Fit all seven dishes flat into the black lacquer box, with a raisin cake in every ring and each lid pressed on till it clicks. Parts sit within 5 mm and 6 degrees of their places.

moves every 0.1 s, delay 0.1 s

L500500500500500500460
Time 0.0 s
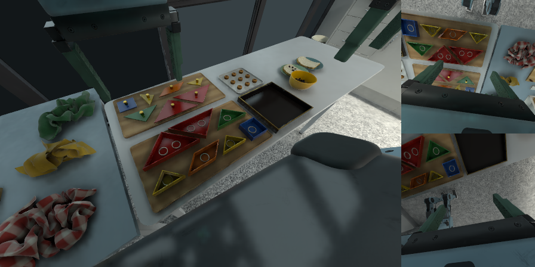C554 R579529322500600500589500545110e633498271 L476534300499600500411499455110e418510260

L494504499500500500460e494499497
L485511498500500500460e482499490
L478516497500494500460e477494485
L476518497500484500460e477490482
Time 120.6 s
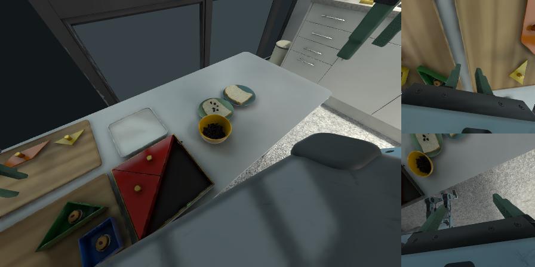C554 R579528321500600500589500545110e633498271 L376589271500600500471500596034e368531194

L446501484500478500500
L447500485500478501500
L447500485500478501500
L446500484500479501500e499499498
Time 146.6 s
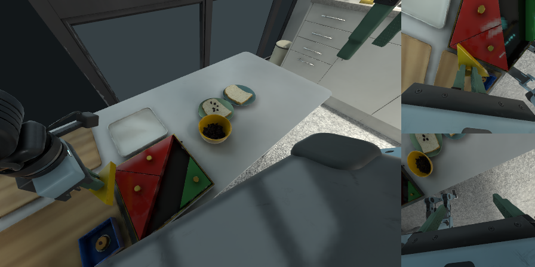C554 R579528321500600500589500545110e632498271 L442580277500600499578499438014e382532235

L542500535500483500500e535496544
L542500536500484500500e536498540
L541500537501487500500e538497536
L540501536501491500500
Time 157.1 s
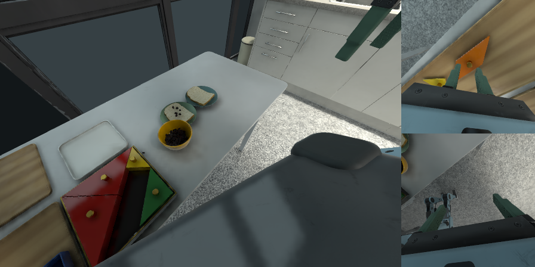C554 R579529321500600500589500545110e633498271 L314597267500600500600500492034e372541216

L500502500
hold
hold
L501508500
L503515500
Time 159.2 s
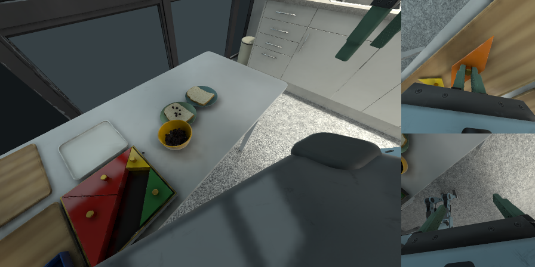C554 R579529321500600500589500545110e633498271 L318595263500600500600500492014e369540205

L525492468
L529498464
L532500461500499499500
L533499459
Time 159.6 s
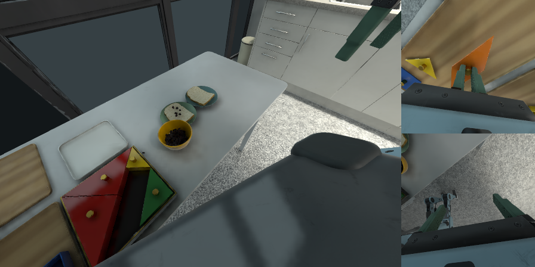C554 R579529321500600500589500545110e633498271 L330593248499600500600501492014e368539181

L534500458
L534500458
L534500458
L534500458500499499500
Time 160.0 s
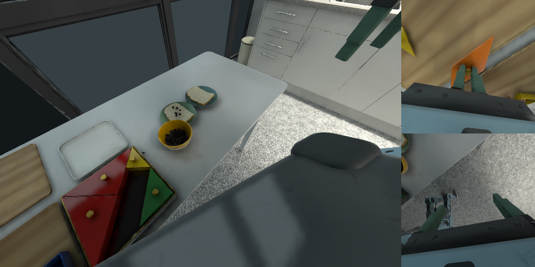C554 R579529321500600500589500545110e633498271 L344593230500600500600500493014e373538159

L533501459e521496455
L533500459e524497457
L534500458e528500457
L534500458499499500500
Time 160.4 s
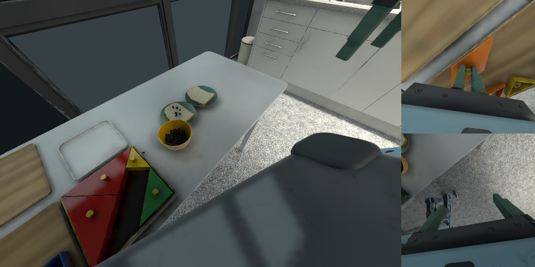C554 R579529321500600500589500545110e633498271 L358593212500600501600500494014e384537139

L533501459
L533500458
L533500458e543498463
L533500459e547500465
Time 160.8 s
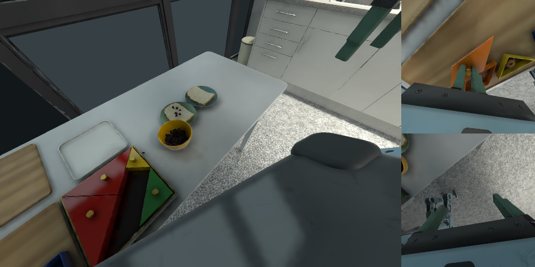C554 R579529321500600500589500545110e633498271 L373593195499600500600501494014e400535123

L530500463e547499470
L526500468e543498477
L519500476
L512500485
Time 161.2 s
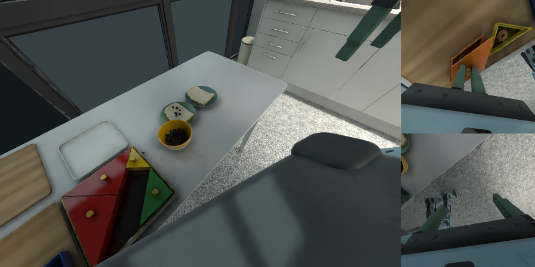C554 R579529321500600500589500545110e633498271 L384593181500600500600500494014e419535112

hold
L501500499
hold
L500500500500499500500
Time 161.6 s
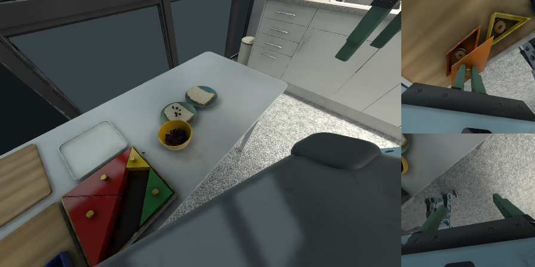C554 R579529321500600500589500545110e633498271 L385593179500600500600500494014e421534111

hold
hold
L492503505
L485507511
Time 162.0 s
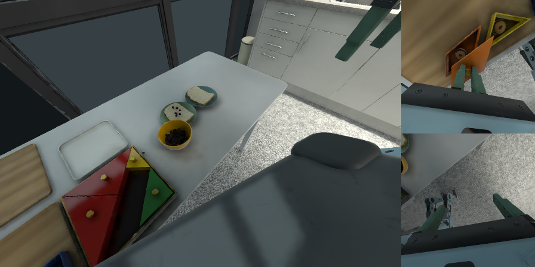C554 R579529321500600500589500545110e632498271 L383594181500600500600500495014e420534112

L485510511
L490511507e487505506
L495509503
L498507501
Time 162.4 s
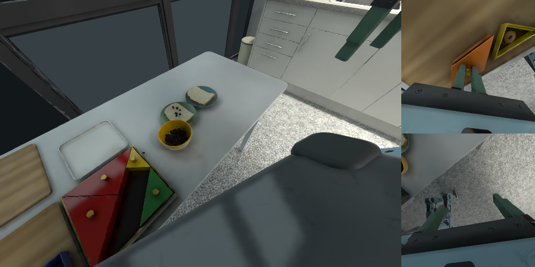C554 R579529321500600500589500545110e633498271 L380598183500600500600500495014e413535114

L500506500500499500500
L500505500
L500504500
L500506500
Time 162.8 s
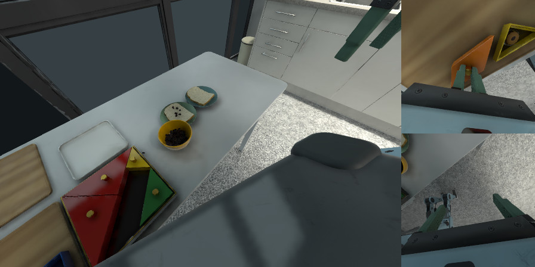C554 R579529321500600500589500545110e632498271 L379600183500600500600500496014e413535115

hold
L500505500500500500500
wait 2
L500493500
L500480500e503500498
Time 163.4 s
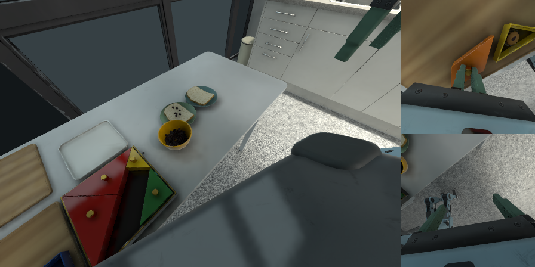C554 R579529321500600500589500545110e633498271 L379600183500600500600500496014e413535115

L500463500e502499500
L501453501e499497501
L504457510500499500500e489495507
L507467523e476496514
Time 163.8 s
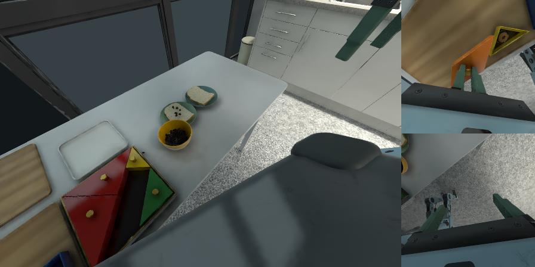C554 R579529321500600500589500545110e633498271 L380584184500600501600500496014e412534115

L512482537499499500500e463497522
L515493547500498500500e455497532
L517499551500498499500e452498538
L517500552501498499500e452503547
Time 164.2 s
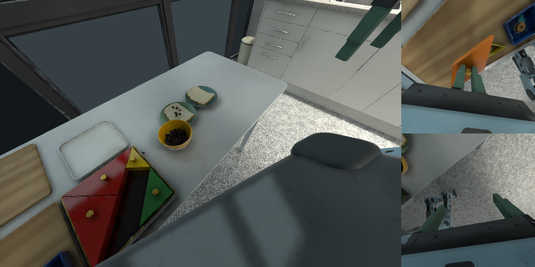C554 R579529321500600500589500545110e633498271 L385576201500600500600500499014e394532128

L517500552501498500500
L517500552501498500500
L521500550501498500500
L525500547501498500500
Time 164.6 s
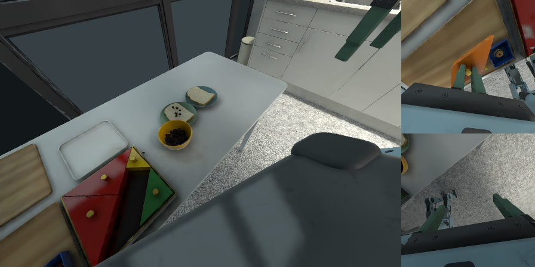C554 R579529321500600500589500545110e633498271 L394577226500600500600500502014e376535153

L531500544500498499500
L536500540500498499500
L540500536500498500500
L543500533501498500500e495504566
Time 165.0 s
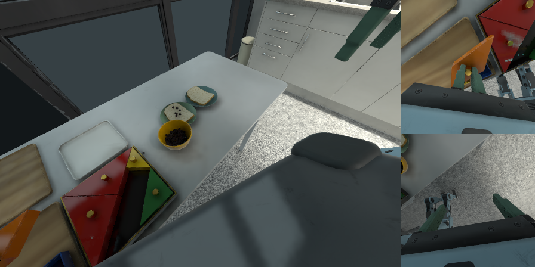C554 R579529321500600500589500545110e633498271 L409577244500600500600500505014e368539182

L545499530501498499500e501501565
L546499528500498499500e505499563
L547500527500498499500
L548500527500498500500
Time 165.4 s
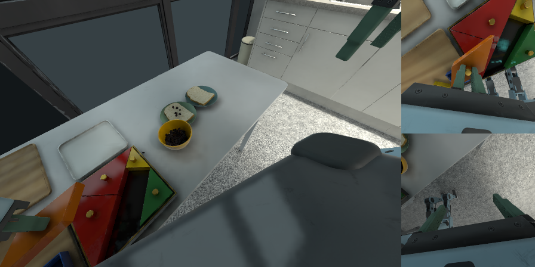C554 R579529321500600500589500545110e633498271 L426576255500600500600500507014e370539210

L548500527501498500500
L547499527501498499500
L547499526500498499500e530493552
L547500526e532482547
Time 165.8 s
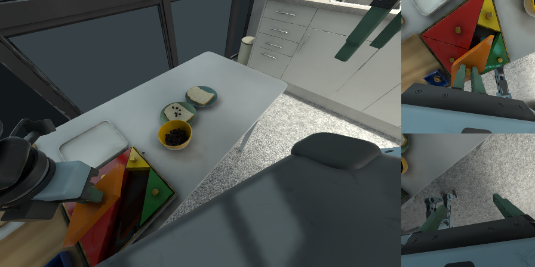C554 R579529321500600500589500545110e633498271 L447577267500600500599500511014e382538236

L545500525e533482541
L541499523e532491535
L531499517501499499500e526497525
L520500512e517498515
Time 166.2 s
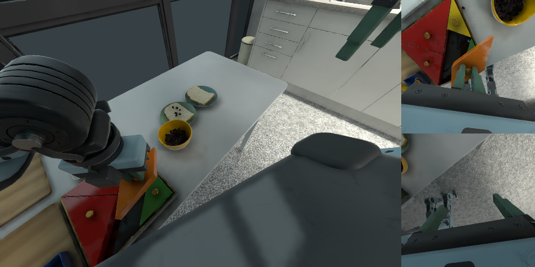C554 R579529321500600500589500545110e632498271 L466576277500600500599501512014e396533251

L510500506
hold
hold
hold
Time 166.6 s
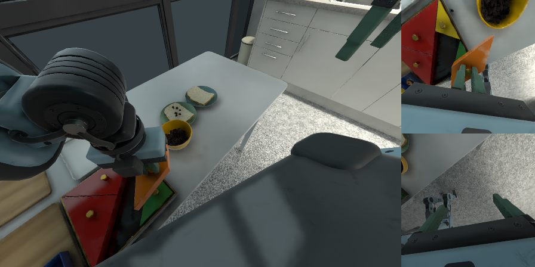C554 R579529321500600500589500545110e633498271 L470576280500600501599500512014e398533253

hold
hold
B499503499
B497507497
L499499499 B495512495
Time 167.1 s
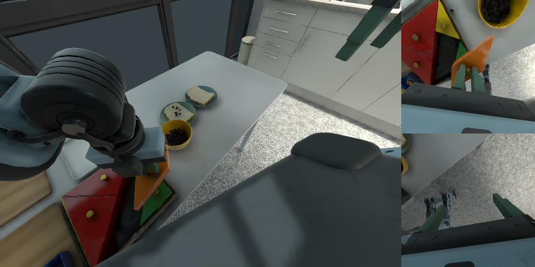C554 R579529321500600500589500545110e632498271 L470576280500600500599500512014e398533253

B493516494
B491520492
B490524490
B489528489
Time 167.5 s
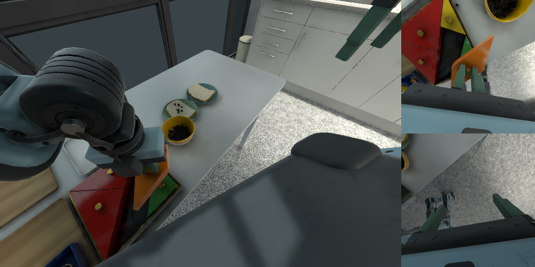C554 R579529321499600500589500545110e632498271 L470576280500600500599500512014e398533253

B487531488
B486534487
B485536485
B485536485
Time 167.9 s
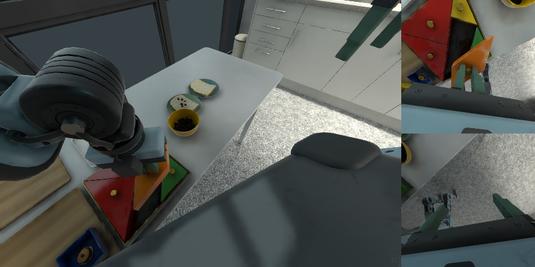C554 R579529321500600500589500545110e633498271 L470576280500600501599500512014e398533253

B485537485
B485538485
B485537485
B485536485
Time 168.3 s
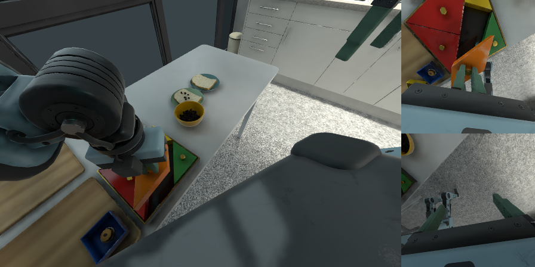C554 R579529321500600500589500545110e633498271 L470576280500600501599500512014e398533253

B486534486
B487532487
B488528489
B489525490
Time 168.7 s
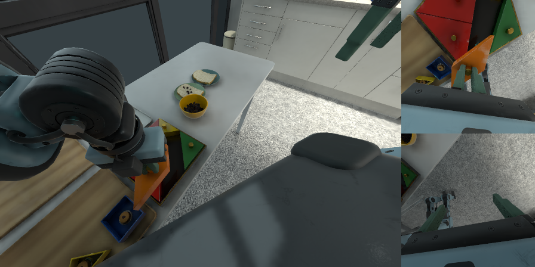C554 R579529321500600500589500545110e634498273 L470576280500600501599500512014e399533254

B491522491
B493517493
B494513495
B496508497
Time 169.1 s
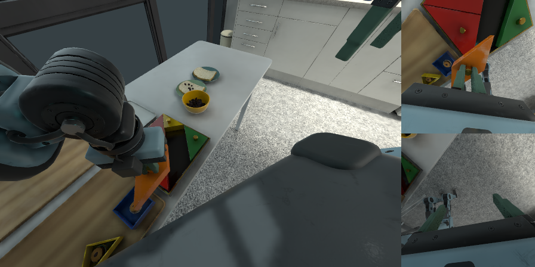C554 R579529321500600500589500545110e633498271 L470576280500600501599500512014e398533253

hold
hold
hold
hold
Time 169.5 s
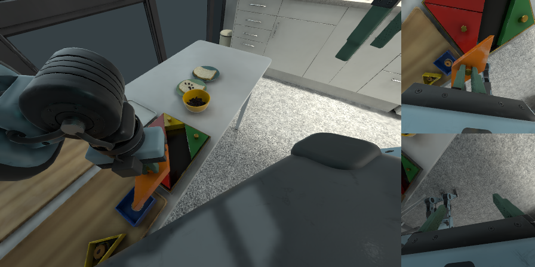C554 R579529321500600500589500545110e633498271 L470576280500600500599500512014e398533253

hold
hold
hold
L508503509
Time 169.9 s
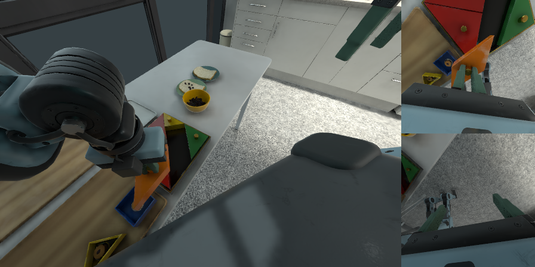C554 R579529321500600500589500545110e633498271 L470576280500600501599500512014e398533253

L516506517
L522509523
L523510525
L520513521
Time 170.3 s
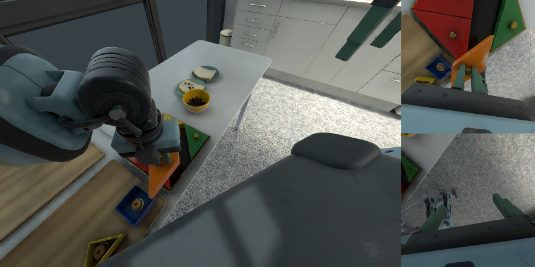C554 R579529321500600500589500545110e633498271 L478580289500600500599500512014e407534260

L514516515
L508518509
L504517505
L502511502
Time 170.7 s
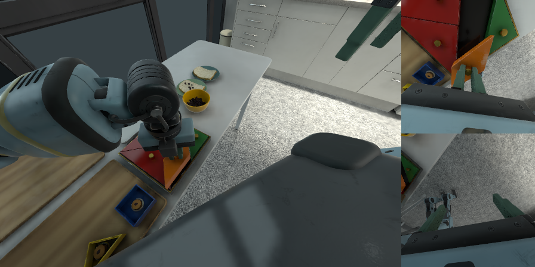C554 R579529321500600500589500545110e633498271 L482587293500600500599500512014e412538263

hold
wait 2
L499501500
L499502502
L499504503
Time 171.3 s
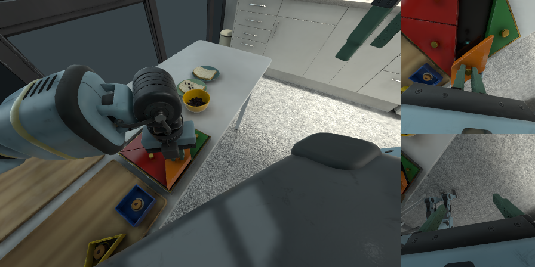C554 R579529321500600500589500545110e633498271 L482589294500600501599500512014e412539263

L500504503
L500504502500499500500
L500504501
L500505501
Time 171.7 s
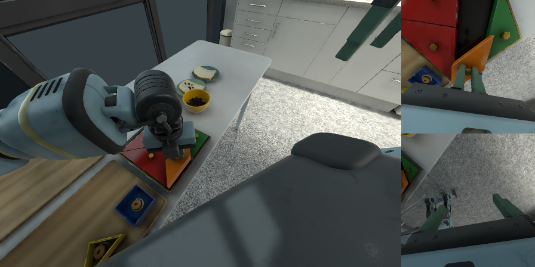C554 R579529321500600500589500545110e633498271 L482591295500600501599500513014e412540263

L500505500
L500505500
L500505500
L500505500
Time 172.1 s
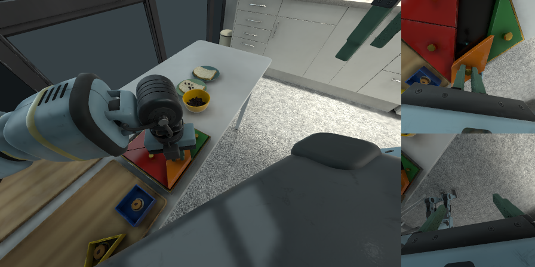C554 R579529321500600500589500545110e633498271 L482593295500600501599500513014e412542263

L500504500
L500504500
L500505500
L500505500
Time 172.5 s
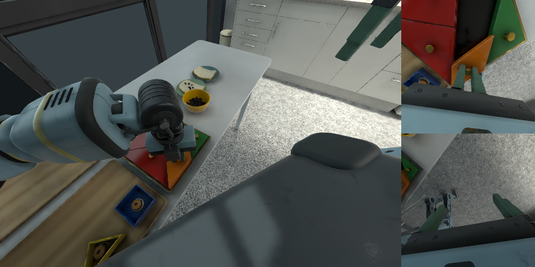C554 R579529321500600500589500545110e633498271 L482595295500600501599500513014e412543263

L500505500
L500505500
L500505500
L500505500
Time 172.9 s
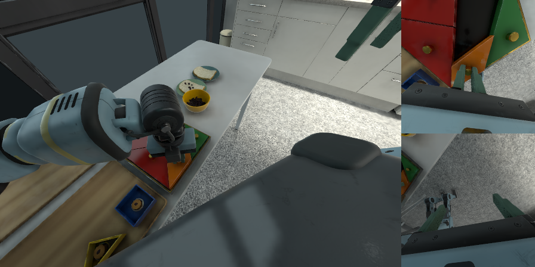C554 R579529321500600500589500545110e633498271 L482598295500600501599500513014e412544263

L500505500
L500503500
hold
hold
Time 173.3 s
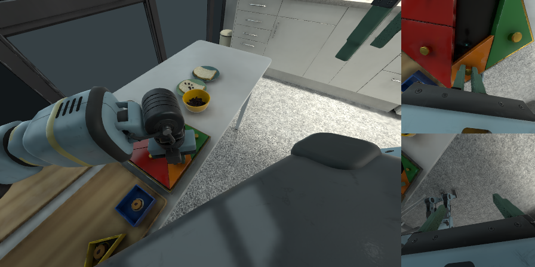C554 R579529321500600500589500545110e633498271 L482599295500600501599500513014e412545263

L500502500500500499520
hold
hold
hold
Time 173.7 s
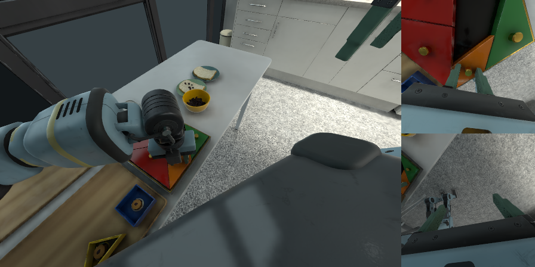C554 R579529321500600500589500545110e633498271 L482600295500600501599499513034e412545262

L499493499
L497482499
L487477496
L471480491
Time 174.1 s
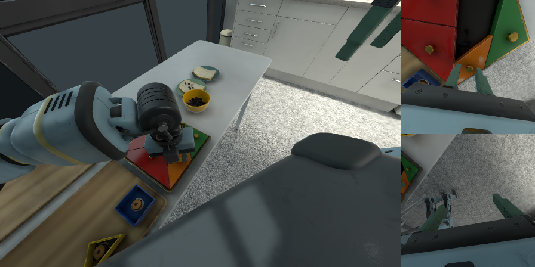C554 R579529321500600500589500545110e633498271 L479593294501600501599499513034e409542261

L457486487
L450494484500500501500
L448499483e460496465
L447500483e461497461
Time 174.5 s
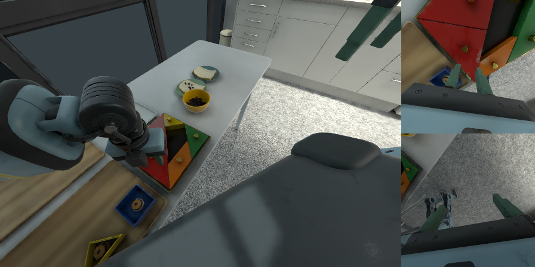C554 R579529321499600500589500545110e633498271 L459590288500600501599500513034e393540248

L448500483e465499459
L447500483e468500456
L447500483500501500500e471499454
L447501483e475500453
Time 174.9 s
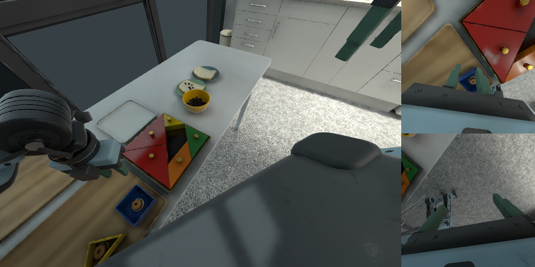C554 R579529321500600500589500545110e633498271 L433589279501600501599499512034e378539229

L448500483e480500454
L447499483e484498454
L447501483499501501500
L448501483
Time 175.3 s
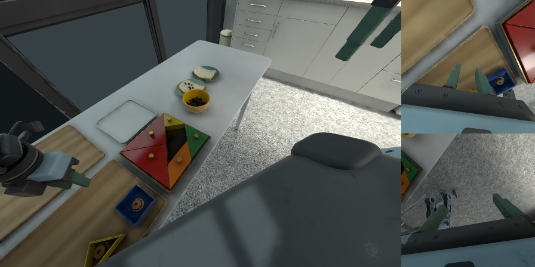C554 R579529321500600500589500545110e633498271 L413590273501600501599499512034e370540209

L447500483
L447500483
L447500484
L448500484
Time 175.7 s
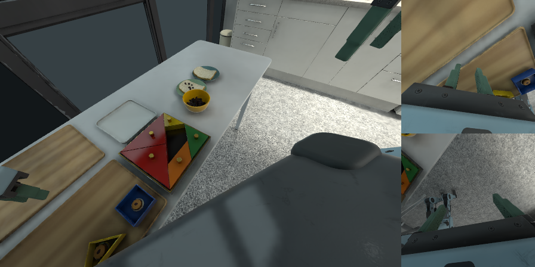C554 R579529321500600500589500545110e633498271 L387590264501600500599499511034e368540191

L447500483500501501500
L447500483e501495474
L447500484
L447500484
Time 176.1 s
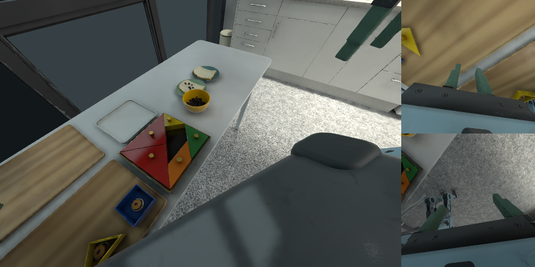C554 R579529321500600500589500545110e633498271 L364589257501600501599499510034e368538180

L448500483
L447500483
L447500483500501501500
L447500483
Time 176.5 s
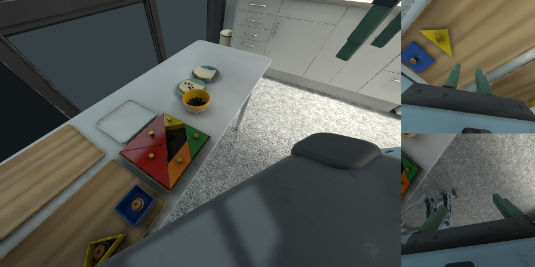C554 R579529321500600500589500545110e633498271 L342589249501600501600499509034e368539177

L447500483
L447500484
L450504485e497498516
L455510487
